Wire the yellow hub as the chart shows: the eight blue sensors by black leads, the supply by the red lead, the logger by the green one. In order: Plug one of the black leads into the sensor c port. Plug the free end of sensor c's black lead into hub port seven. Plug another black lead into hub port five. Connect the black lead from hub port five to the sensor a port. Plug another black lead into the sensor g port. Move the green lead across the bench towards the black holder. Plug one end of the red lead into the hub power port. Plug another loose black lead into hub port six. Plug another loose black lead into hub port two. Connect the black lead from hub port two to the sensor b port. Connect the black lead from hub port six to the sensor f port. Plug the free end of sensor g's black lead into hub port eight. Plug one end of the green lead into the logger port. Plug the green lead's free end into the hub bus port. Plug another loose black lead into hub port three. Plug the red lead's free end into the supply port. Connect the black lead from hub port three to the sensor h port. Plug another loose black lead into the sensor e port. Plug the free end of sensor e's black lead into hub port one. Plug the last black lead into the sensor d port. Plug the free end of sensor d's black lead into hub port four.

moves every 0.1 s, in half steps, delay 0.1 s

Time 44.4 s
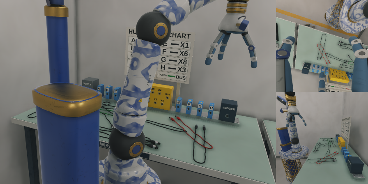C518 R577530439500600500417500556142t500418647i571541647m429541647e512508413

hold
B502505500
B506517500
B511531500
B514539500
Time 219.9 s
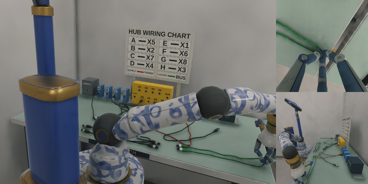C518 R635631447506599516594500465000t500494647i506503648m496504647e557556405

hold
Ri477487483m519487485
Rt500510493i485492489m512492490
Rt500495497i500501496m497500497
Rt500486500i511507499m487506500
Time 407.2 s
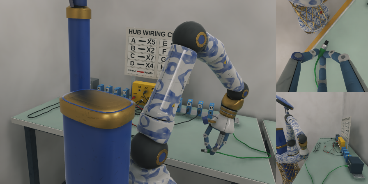C518 R581619447476597495517510598008t500484647i507508645m493506644e538513417

R495472517499514496500
R490456532501524494500
R484444548501534492500
R476436571502544489500
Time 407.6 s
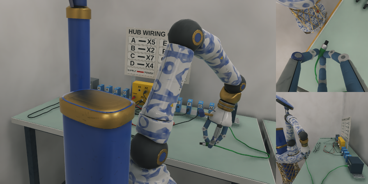C518 R580612452479598498530509595008t500484647i507508645m493506644e535512416

R470436591502550489500t500515493i488489492m510492494
R464442604504554491500t500516492i487488490m512491492
R461454611507556493500t500518491i485487489m513490491
R460466615507558493500
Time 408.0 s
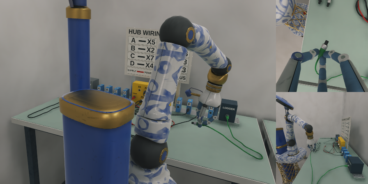C518 R573600472486599506562504578008t500484647i507508645m494506644e529510414

R460476617509556494500
R460484617511556494500
R458490617511556496500
R459496619512556498500
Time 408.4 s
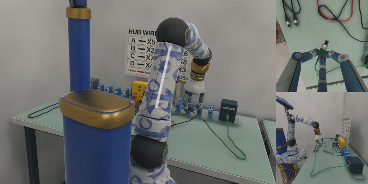C518 R564595499496599516591497542007t500484647i506508645m494506644e527512423

R461502621514556499500
R461506619516556499500
R461510619516556499500
R463516619518554501500
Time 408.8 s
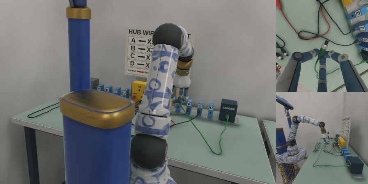C518 R557595522504597523600494508007t500484647i506508645m494506644e525515432

R464524618519554503500
R468534616521554504500
R474544612521550504500
R483550588515532503500
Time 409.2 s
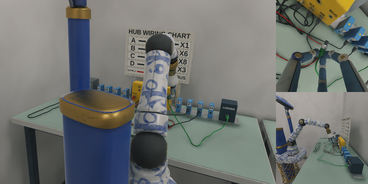C518 R549600546512594532595498469007t500484647i506508645m494506644e521524448

R493552564508514501500
R501546538504504499500
R506534521
R506518509t500516492i488489491m510492493
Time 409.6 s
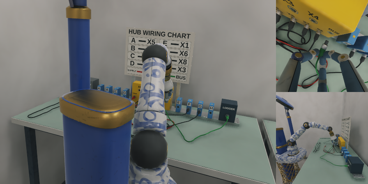C518 R548610559515593535591501459007t500484647i506508645m494506644e519535460

Rt500513494i490490493m508493495
hold
hold
R505500507
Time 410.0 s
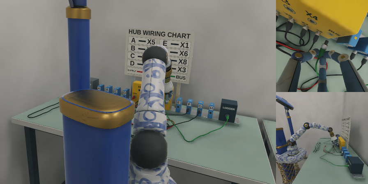C518 R548611560515592535591501459008t500484647i507508645m494506644e519536461

R509498515502500500500
R509500517
R506500513
R504500509
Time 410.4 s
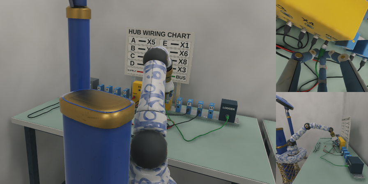C518 R550611562515592536591501459008t500484647i507508645m493506644e520538463

R503498508
R503498506
R503500504
R503498504
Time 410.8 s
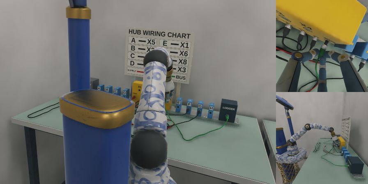C518 R550611564515592536591501459008t500484647i507508645m493506644e521540464

R503496504
R503498504
Rt500516492i488489491m510492493
Rt500517492i486488490m512491492
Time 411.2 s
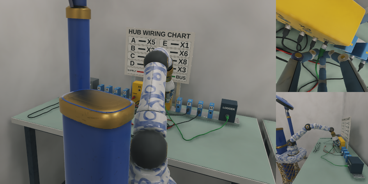C518 R550611564515592536591501459008t500484647i506508645m493506644e521540464

Rt500519490i485487488m514490490
R502498502t500521488i482485485m517488487
R503494504t500526484i476482479m522485481
R503492506t500527484m523485481
R505492507i476482478
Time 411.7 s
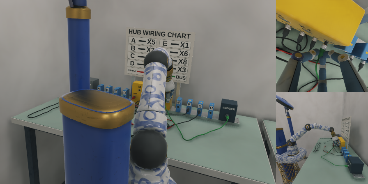C518 R550610564515592536591501459007t500484647i506508645m494506643e521541465

R506492509
R506494511
R508496513
R511498514
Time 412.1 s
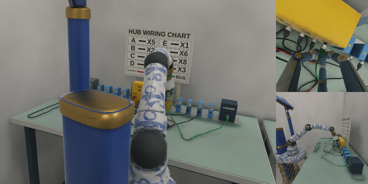C518 R551609565515592535591501459006t500484647i505508644m494506643e522542465

R511498516
R511498514
R510496512
hold
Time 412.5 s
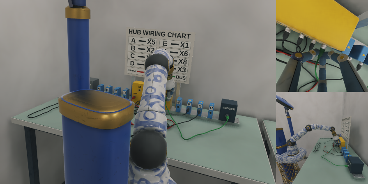C518 R551609567515593535592501460006t500484647i504507644m494506643e523544467

R508498509
R505500505
R502500500
R499500496
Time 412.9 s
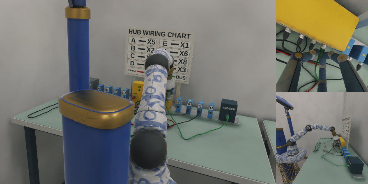C518 R551609567515592535592501460006t500484647i504507644m494506643e522544467

R499498494
R499498496
Rm522485481
hold
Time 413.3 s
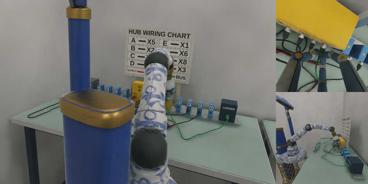C518 R551609566515592536591501459006t500484647i505507644m495506643e522542466

hold
R500498498t500524486i479484482m519486484
R500498500t500513493i492491492m507493494
Rt500499498i508501500m492502501
R500496498t500494499i514504502m487505503
R499490494t500494500m486505504
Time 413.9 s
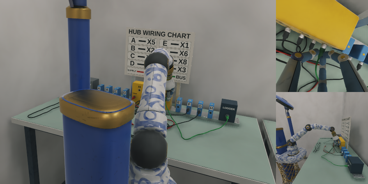C518 R551609566515592536591501459010t500482646i508508644m492507643e522542466

R496484491i510503503m488505504
R493472483i504501501m496502501
R489460475498498498500t500501500
R484450456494480491500t500501500
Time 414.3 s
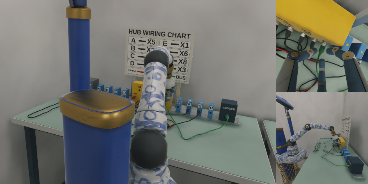C518 R550604564515592536591501459030t500477647i519511647m480512647e520537462

R478450443489460484500m501500500
R474458438482438477500
R473470442477422472500
R477480441474414470500
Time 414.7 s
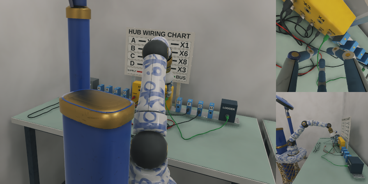C518 R546596553516593534598489484028t500478647i519511647m481511647e519529454

R477486441474412470500
R477488441473412472500
R475490441473412474500
R475492440471410475500
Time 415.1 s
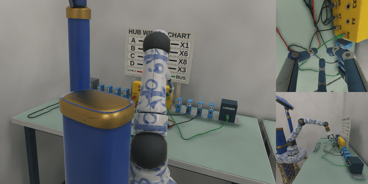C518 R541593540518595526579471554028t500478647i519511647m481511647e519520443

R475496440471410477500
R477498441472412479500
R477498441472410481500
R477500441470410483500
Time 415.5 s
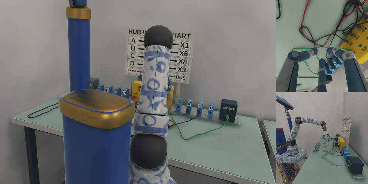C518 R537592528519596520533474591028t500478647i519511647m481511647e519517437

R477502441471412485500
R475504440471410485500
R477504439471410487500
R477506441470410489500
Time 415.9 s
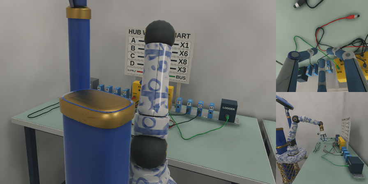C518 R532593516520597513467494594028t500478647i519511647m481511647e518513429

R478508443470412491500
R478510443470412491500
R477510441470410493500
R478514443469410495500
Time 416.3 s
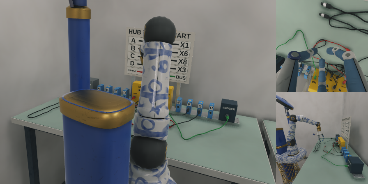C518 R526595502521598505413516547028t500478647i519511647m481511647e517510420

R478518443469410497500
R478524447469412499500
R480528447469412499500
R481534449468410502500
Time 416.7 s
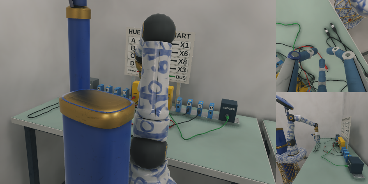C518 R522598491522598499403521489028t500478647i519511647m481511647e516509416

R482538455468410504500
R485544460469410506500
R487550464471416507500
R489556474479444506500
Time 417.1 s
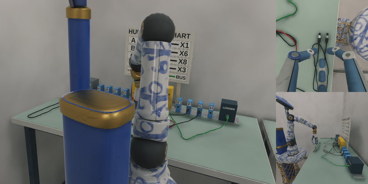C518 R519606481523597491431510428028t500478647i519511647m481511647e515509415

R493558483489472504500
R496550491496490503500
R499534494
R499518496
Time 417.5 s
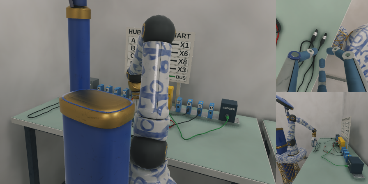C518 R517618477523597488453500412028t500478647i519511647m481511647e516510420

hold
hold
hold
R508508497500496500500
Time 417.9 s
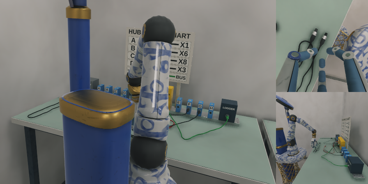C518 R517620476523597488453500412028t500478647i519511647m481511647e517510421

R515520493500494500500
R523534490500492500500
R524542488500490500500
R517540491500492500500
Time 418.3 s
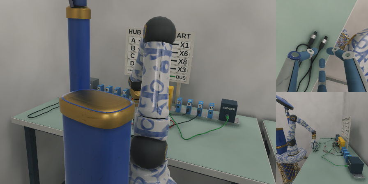C518 R521627475524597489458500409028t500478647i519511647m481511647e518511423

R509532494
R504520497
R502512498
R500504500
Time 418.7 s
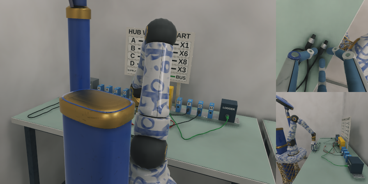C518 R522632474524596489460500409028t500478647i519511647m481511647e519512426

hold
hold
R502504500506500499500t500505500i496498500m503497500
R500506500510500498500
R500508498512500498500t500505500i496498500m502498501
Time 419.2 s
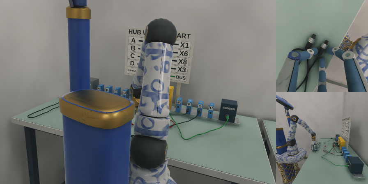C518 R522632474524597491460501409026t500479647i519511647m483511646e519512426

R502510498510500498500t500505500i495497500m502498501
R502510498508500499500t500500499i499500500
R502508498506500499500t500502499i499499499m497501502
R502508500504500499500t500509496i491494495m504497498
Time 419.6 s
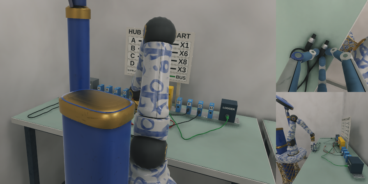C518 R522633474525597498460508409016t500483647i515509647m489507644e518511423

Rt500515493i483490490m510493494
Rt500518491i480488487m515490491
Ri483488489
Rm511491492
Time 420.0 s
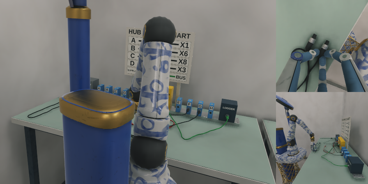C518 R522633474525597500460511409009t500484646i508509644m493506643e517511423

R502504498
R502500498
R502492498
R502478498
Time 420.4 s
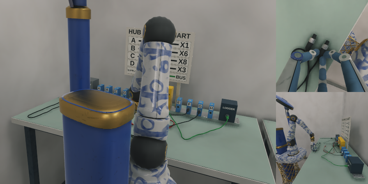C518 R522633474525597500460511409008t500484646i507508643m494506643e517511422

R502464500t500512495i493492496m505494497
R500456500
R500450500i493492495
R502452500t500513494
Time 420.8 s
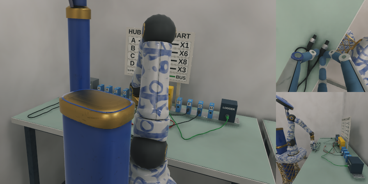C518 R522627474525597500460510409008t500484647i507509644m493506643e516509417

R502462500t500515493i491490493m509493494
R500478502t500513494i493491494m507494495
hold
R500500500
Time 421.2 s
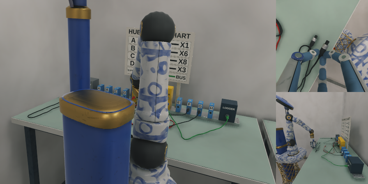C518 R522619474525597500460510409008t500484647i507509644m493506643e515508411

hold
hold
R500494502502510500500
R501486506506520499500
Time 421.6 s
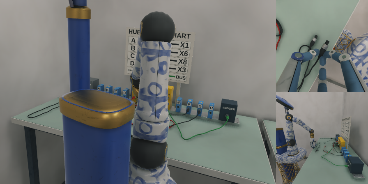C518 R522619474525597500460510409008t500484647i507509644m493506643e515508411

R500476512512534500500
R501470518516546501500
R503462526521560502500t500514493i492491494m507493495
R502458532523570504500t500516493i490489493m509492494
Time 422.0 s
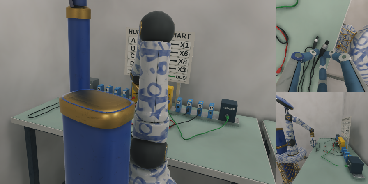C518 R522614477525597502436518425008t500484647i507509644m494506643e514508409

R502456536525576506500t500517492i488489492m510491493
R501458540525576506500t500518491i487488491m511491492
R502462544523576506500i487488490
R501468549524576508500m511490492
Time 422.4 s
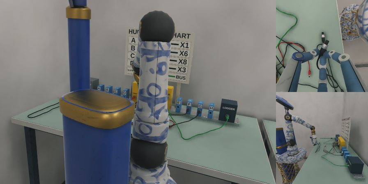C518 R523605485523597506407524473007t500485647i506509644m495506643e514508409

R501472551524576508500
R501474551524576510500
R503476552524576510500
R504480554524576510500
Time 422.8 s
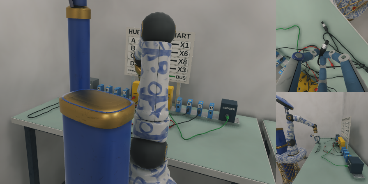C518 R523599494522597509405520523007t500485647i506509644m495506643e515508413

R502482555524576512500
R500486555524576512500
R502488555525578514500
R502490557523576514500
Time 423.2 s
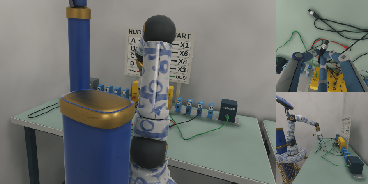C518 R523595507521597514437502577007t500485647i506509644m495506643e517511422

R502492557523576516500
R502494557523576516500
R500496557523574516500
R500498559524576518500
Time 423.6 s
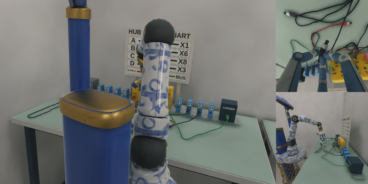C518 R523594518520596518480486597007t500485647i506509644m495506643e518513428

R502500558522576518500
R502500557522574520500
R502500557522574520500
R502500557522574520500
